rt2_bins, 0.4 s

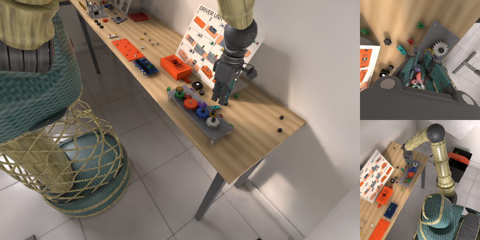R 563 -488 136, 0 -1 -100, -97 -23 0, 15. Base. Camera 128 -789 568, 42 50 -75, 81 -58 7

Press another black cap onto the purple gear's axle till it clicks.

0 111 154 124 129 128 156 255 128 128 128
